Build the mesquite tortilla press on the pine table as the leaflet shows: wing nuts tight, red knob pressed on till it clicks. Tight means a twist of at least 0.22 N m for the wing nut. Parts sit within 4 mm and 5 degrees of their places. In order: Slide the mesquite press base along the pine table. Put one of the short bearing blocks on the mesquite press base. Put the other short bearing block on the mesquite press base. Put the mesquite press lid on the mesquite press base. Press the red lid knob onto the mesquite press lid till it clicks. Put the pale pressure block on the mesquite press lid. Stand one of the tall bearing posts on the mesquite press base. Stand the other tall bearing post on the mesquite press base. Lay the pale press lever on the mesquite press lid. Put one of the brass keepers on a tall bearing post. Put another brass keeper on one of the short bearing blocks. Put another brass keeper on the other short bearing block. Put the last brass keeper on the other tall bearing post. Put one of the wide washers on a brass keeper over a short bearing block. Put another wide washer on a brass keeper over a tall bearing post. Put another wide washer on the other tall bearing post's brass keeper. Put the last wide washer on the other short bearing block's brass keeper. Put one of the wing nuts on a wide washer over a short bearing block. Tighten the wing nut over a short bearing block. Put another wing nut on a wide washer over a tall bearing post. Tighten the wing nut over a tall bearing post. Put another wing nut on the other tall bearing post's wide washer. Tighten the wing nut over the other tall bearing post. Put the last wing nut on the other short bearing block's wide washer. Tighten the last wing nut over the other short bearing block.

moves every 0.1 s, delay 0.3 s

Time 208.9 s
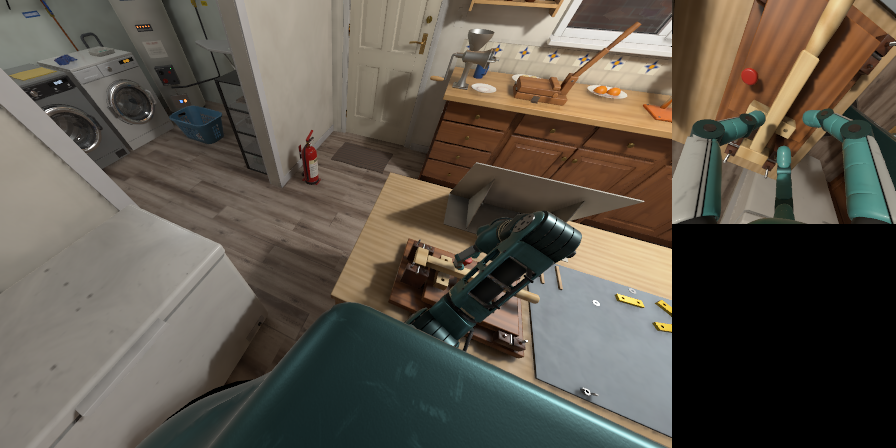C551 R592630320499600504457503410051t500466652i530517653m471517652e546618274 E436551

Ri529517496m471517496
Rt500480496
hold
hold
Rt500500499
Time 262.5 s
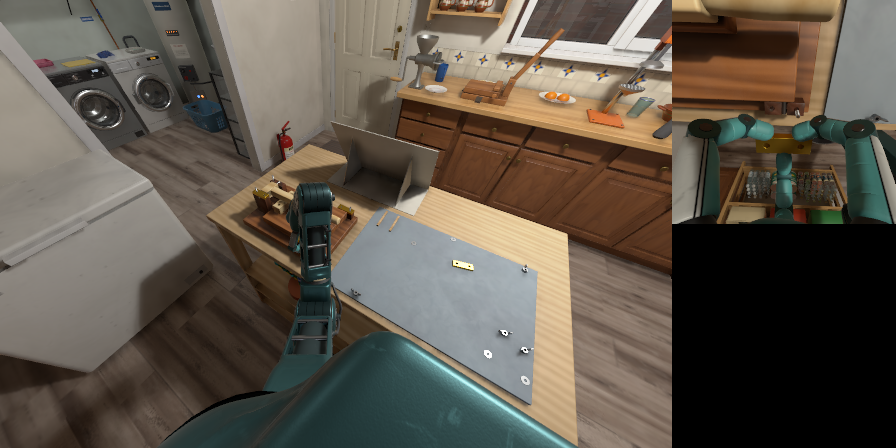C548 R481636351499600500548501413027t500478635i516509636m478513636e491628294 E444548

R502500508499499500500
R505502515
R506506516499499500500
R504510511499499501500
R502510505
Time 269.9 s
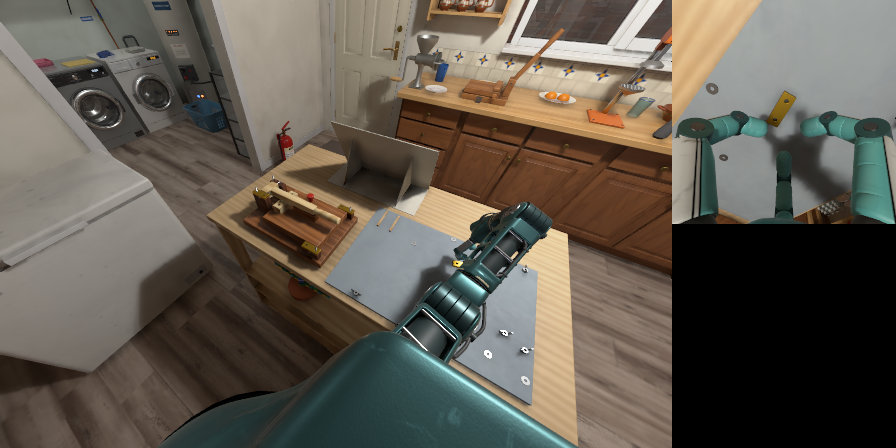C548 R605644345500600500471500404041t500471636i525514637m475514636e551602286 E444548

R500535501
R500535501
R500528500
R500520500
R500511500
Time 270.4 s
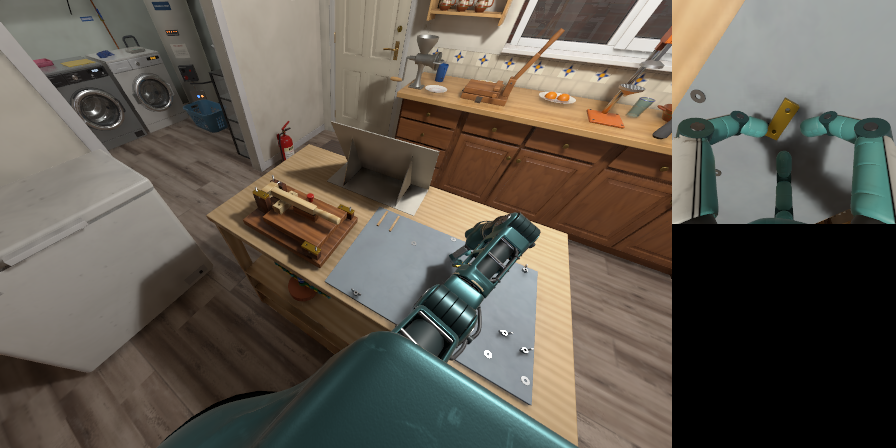C548 R605654345500600500470499405041t500471636i525514637m475514636e550604286 E444548

hold
hold
Rt500504500i498499500m502499500
Rt500506500i496498500m504498500
hold
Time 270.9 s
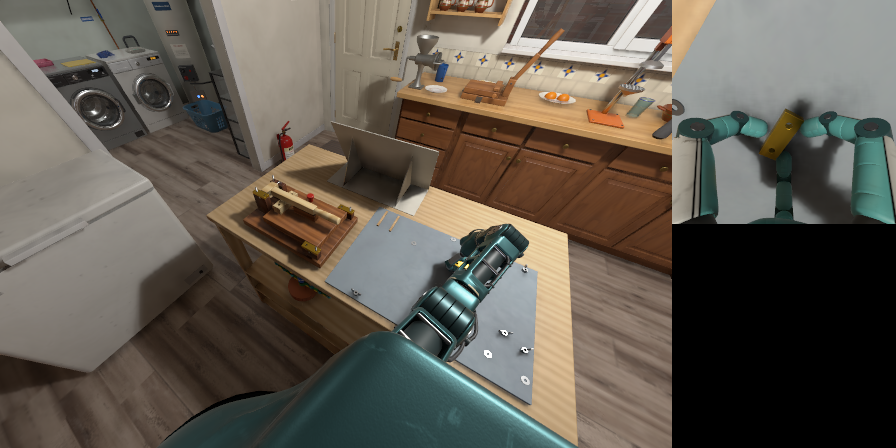C548 R605661345500600500470500405041t500471636i525514636m475514636e550605286 E444548

Ri496498501m504498501
Rt500497501i500500501m504498501
Rm504498500
Rt500498500m505497500
Rt500502499i498499499m501499499
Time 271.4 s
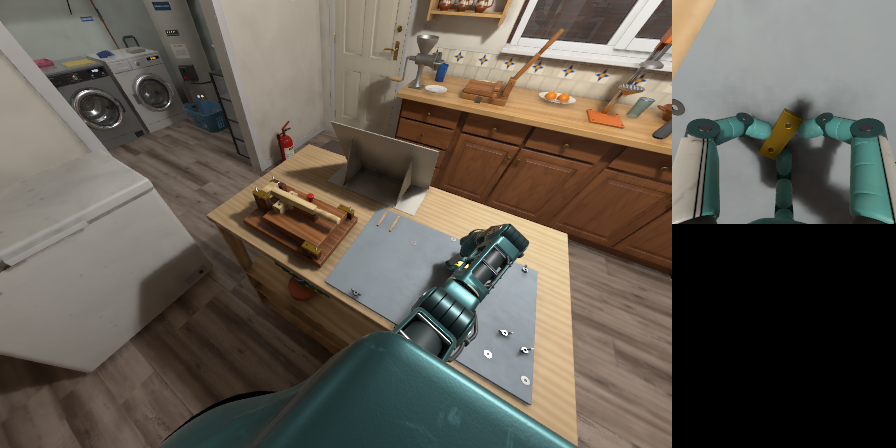C548 R605661345500600500470500405032t500476636i521512636m478512636e550605286 E444548

Rt500504498i495497497m503498497
hold
Rt500504499m503498498
Ri498499500
hold
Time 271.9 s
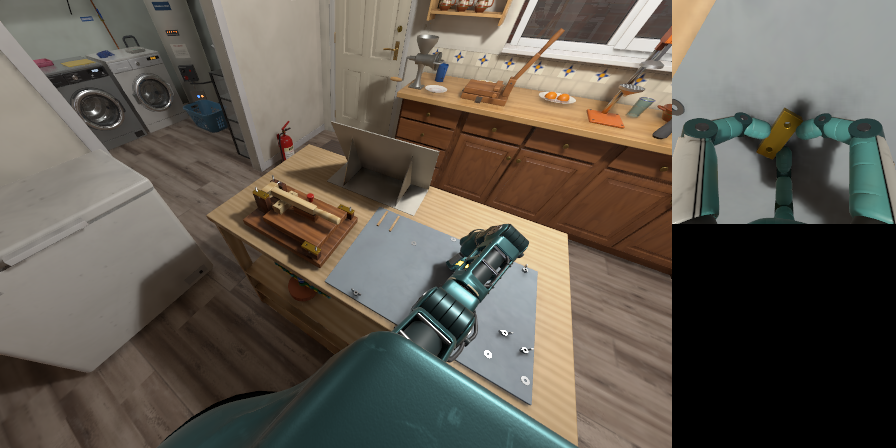C548 R605661345500600500470500405029t500475636i519511635m482510635e550605285 E444548

hold
R500500499
R500496499
R500491500
R500481501
R500470501
R500459500
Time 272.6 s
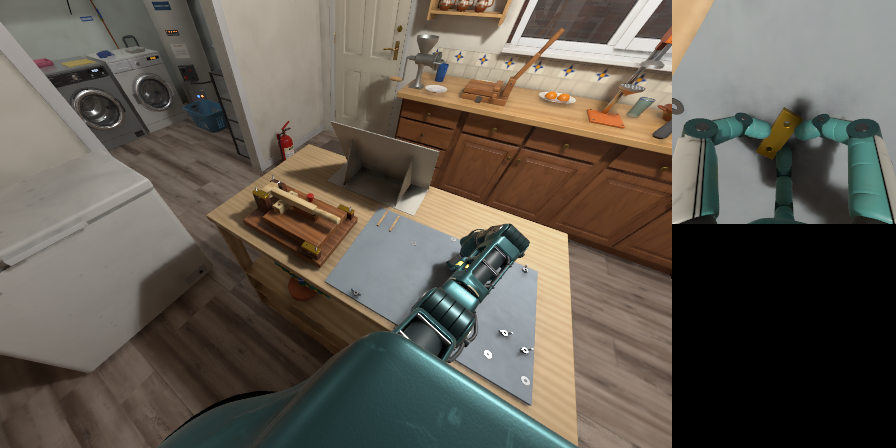C548 R605660345500600500470500405028t500475636i519511636m483510635e550605285 E444548

R500452500
R500453499t500504498i498499499m502498499
R500460500
R500477500
R500491500m501498499
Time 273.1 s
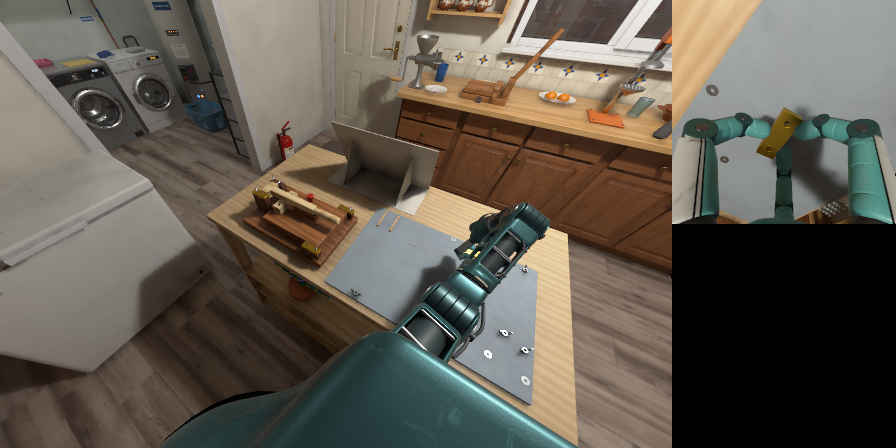C548 R605642345500600500470500405028t500475636i519511636m483510635e551602286 E444548

hold
Rm501498499
R500499500m501498499
R499495500m501498499e500497500
R499488500m501498499e499490500
R500480500m501498499e499482499
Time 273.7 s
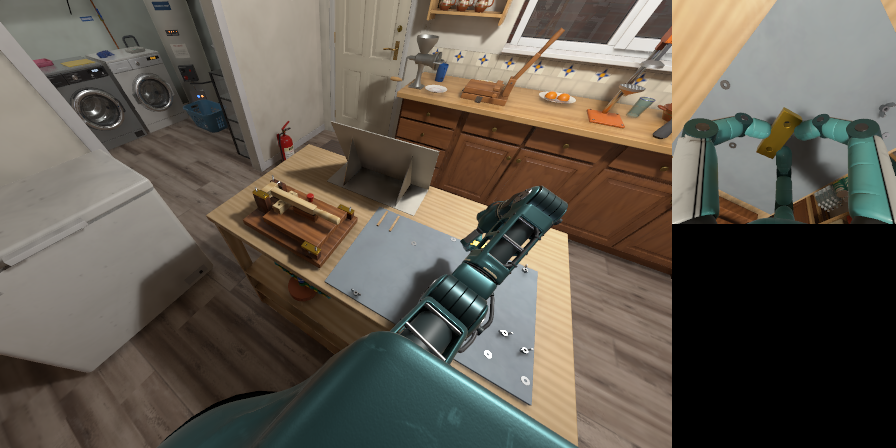C548 R605634345500600500470500405028t500475636i519511636m483510635e552597288 E444548

R500474500m501498499e500477500
R500475499m501498499e500478500
R500477499m501498499e500480500
R500481500m501497499e500482500
R500483500m501497499e500483500
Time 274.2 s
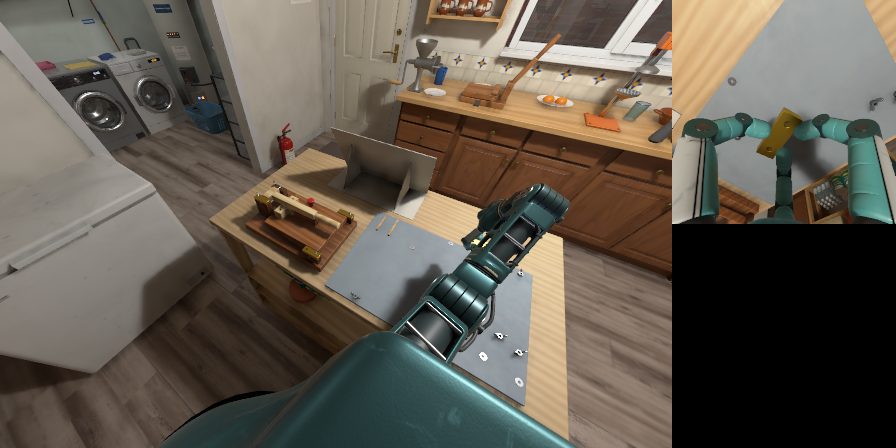C548 R605632345500600500470500405028t500475636i519511636m483510635e553598288 E444548

R500483500m501497499e499483500
R500482500m501497499e499483500
R500483500m501497499e499483500
R499483500m501497499e499483499
R499484500m501497499e499483499
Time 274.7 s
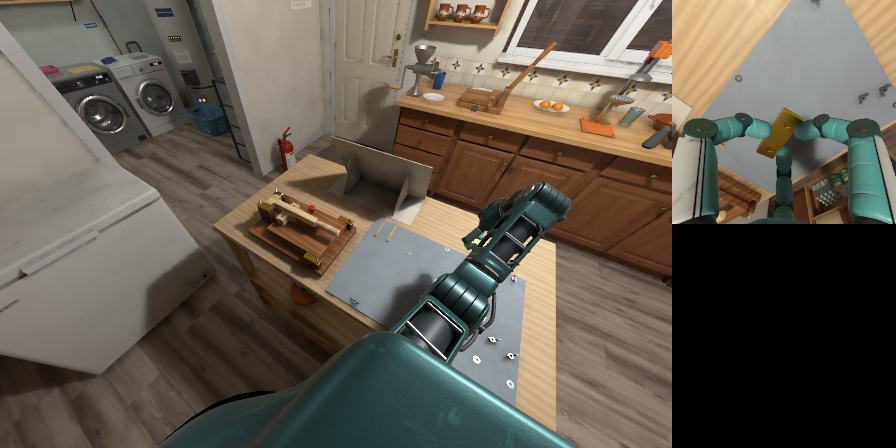C548 R605631345500600500470500405028t500475636i519511636m483510636e553597288 E444548

R500489500m501497499e499486499
Rm501497499e499493498
Rm501497499
Ri498500499m501497499
Rm501497499
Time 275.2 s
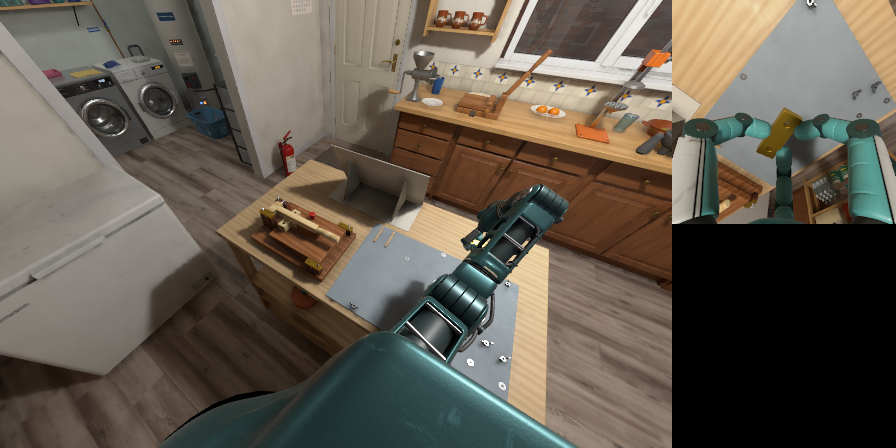C548 R605633345500600500470500405028t500475636i519511636m483510636e552598288 E444548

Rm501497499
Rm501497499 B501500500
Rm501497499 B506500500
Rm501497499 B512500500
Rm501497499 B519500501
Rm501497499 B525500501
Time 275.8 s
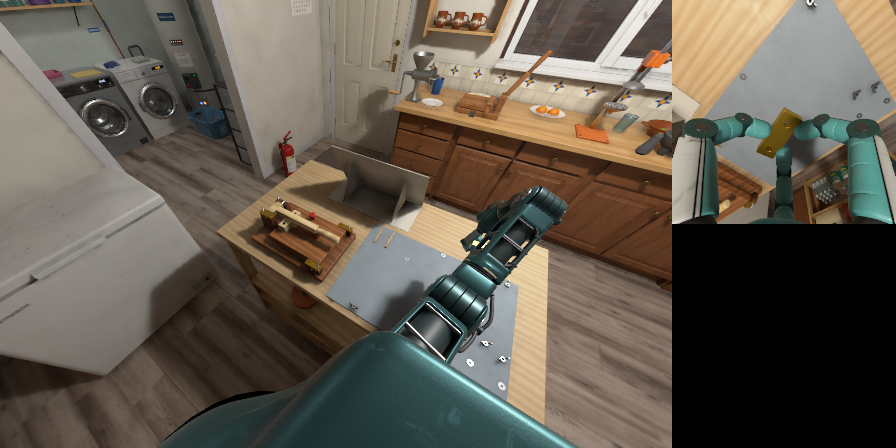C548 R605634345500600500470500405028t500475636i519511636m483510636e552598288 E444548

Rm501497499 B531500501
Rm501497499 B537500501
Rm501497499 B543500501
Rm501497499 B549500501
Rm501497499 B554500501
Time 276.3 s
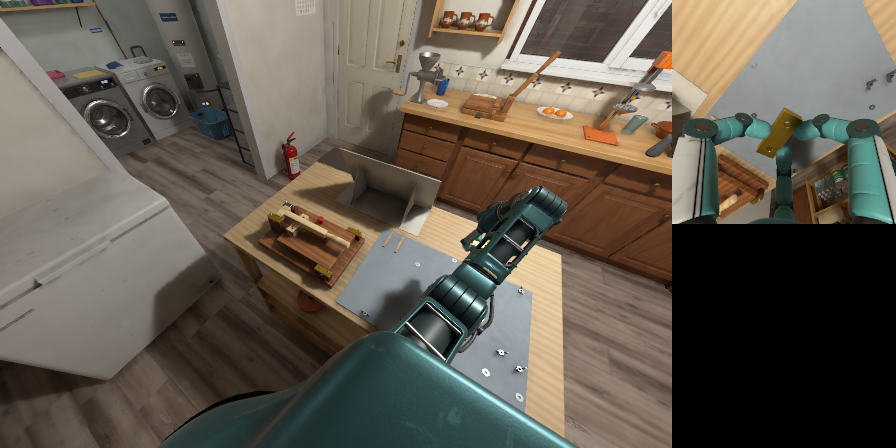C548 R605634345500600500470500405028t500475636i519511636m483510636e554598287 E444548

Rm501497499 B558500501
Rm501497499 B562500501
Ri499500499m501497498 B566500501
Ri499500499m501497498 B569500501
Rm501497499 B572500502
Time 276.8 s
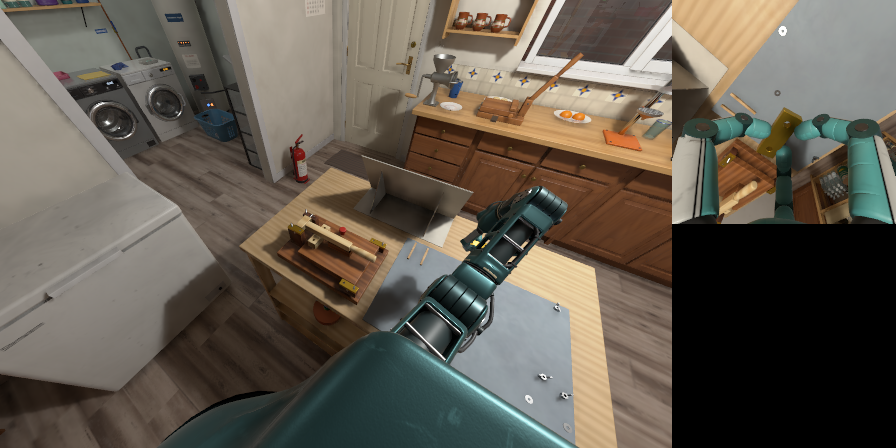C548 R605634345500600500470500405028t500475636i519511636m483510636e555598286 E444548

Ri498500500m501497499 B574500502
Ri498500500m501497499 B576500502
Ri498500500m501497499 B577500502
Ri498500499m501497498 B577500502
Ri498500499m501497499 B577500502
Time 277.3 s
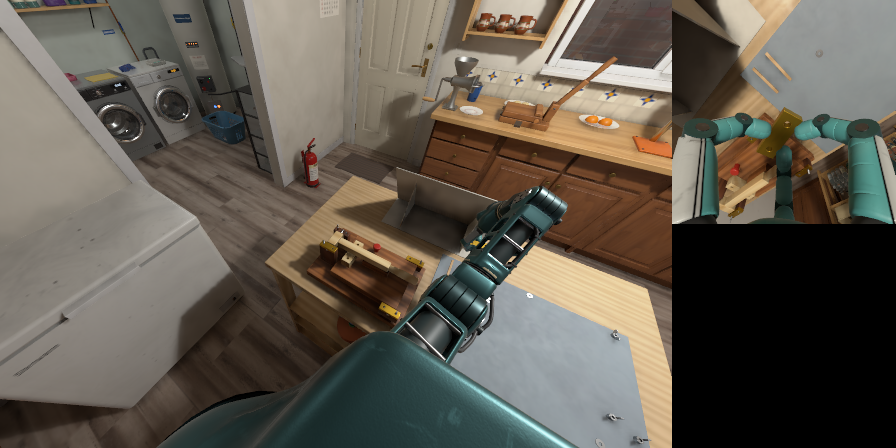C548 R605634345500600500470500405028t500475636i519511636m483510636e556598286 E444548

Ri498500499m501497499 B576500502
Ri498500499m501497499 B575500502
Ri498500499m501497499 B573500501
Ri498500499m501497499 B571500501
Ri498500499m501497499 B568500501
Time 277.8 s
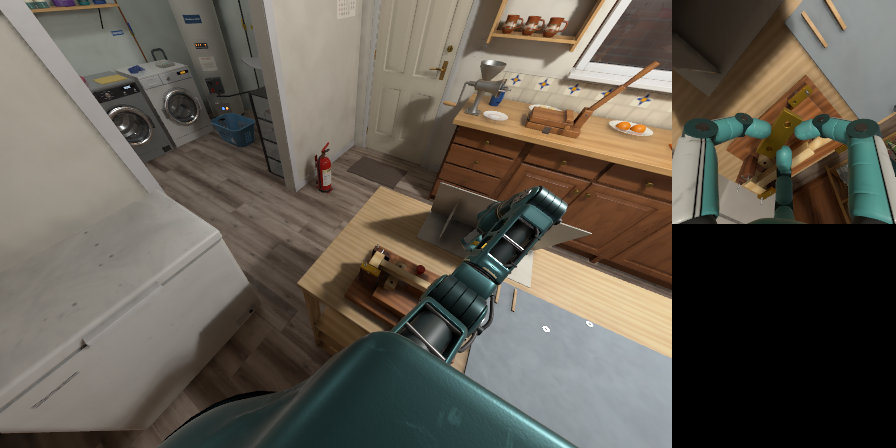C548 R605634345500600500470500405028t500475636i519511636m483510636e556598285 E444548

Ri498500499m501497499 B565500502
Ri498500499m501497498 B561500502
Ri498500499m501497498 B557500501
Ri498500499m501497499 B551500501
Ri498500499m501497499 B546500501
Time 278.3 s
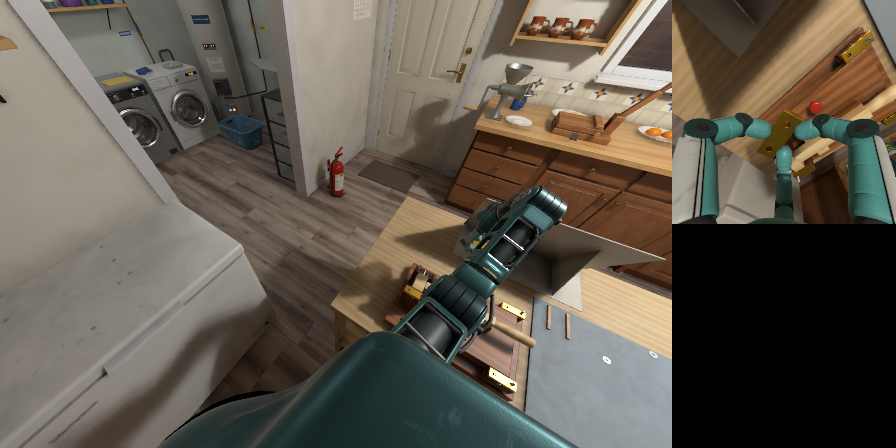C548 R605634345500600500470500405028t500475636i519511636m483510636e555598286 E444548

Ri498500499m501497499 B541500501
Ri498500499m501497499 B536500501
Ri498500499m501497499 B530500501
Ri498500499m501497499 B523500500
Ri498500499m501497499 B517500500
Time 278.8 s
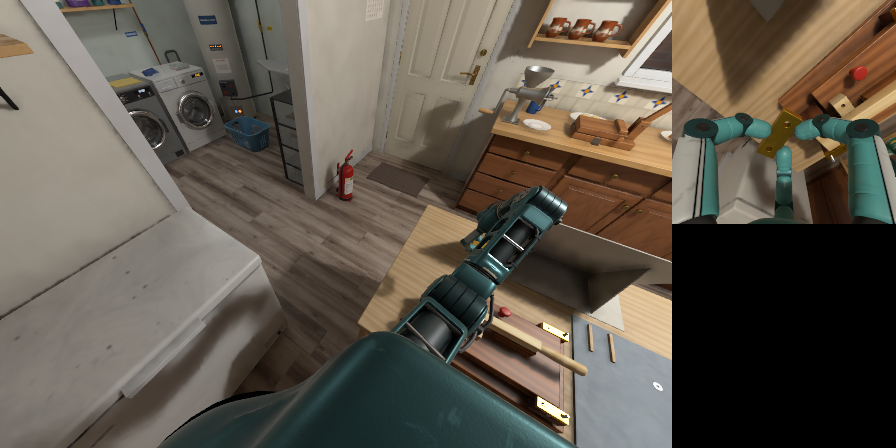C548 R605634345500600500470500405028t500475636i519511636m483510636e554597286 E444548

Ri498500499m501497499 B510500500
Ri498500499m501497499
Ri498500499m501497499
Ri498500499m501497499
Ri498500499m501497498
